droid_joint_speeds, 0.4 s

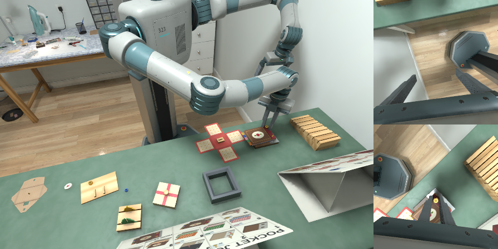R joints 80 -3 -94 73 -99 84 -22, 606 134 45, 0 0 -100, 99 14 0, 21. L joints 106 62 -120 120 98 -83 21, 446 375 112, -22 6 -97, -54 -84 8, 128. Torso joints 702. Base. Camera 804 -549 707, -52 46 -72, 70 71 -4

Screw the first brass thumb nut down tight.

[0.05, 0.00, -0.08, 0.00, 0.07, -0.06, -1.95, 0.84, 0.00, 0.00, 0.00, 0.00, 0.00, 0.00, 0.00, 0.00, 0.000, 0.000, 0.000, 0.000]
